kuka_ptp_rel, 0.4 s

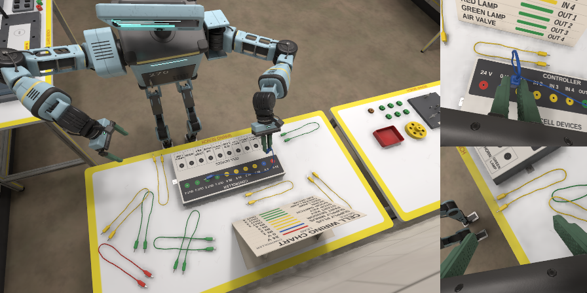R joints -11 117 42 114 125 -59 -37, 473 -271 213, 15 45 -88, 95 -31 0, 110. L joints 125 56 -92 104 -117 65 -127, 640 302 188, 64 -1 -77, -2 -100 0, 12. Torso joints 384. Base. Camera 988 -89 1056, -42 20 -88, 32 95 7

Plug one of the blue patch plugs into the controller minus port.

L: PTP_REL {A1 -6.36, A2 0.30, A3 -1.71, A4 -1.52, A5 -6.49, A6 -5.79, A7 2.76}
L: GRIP(0.4)
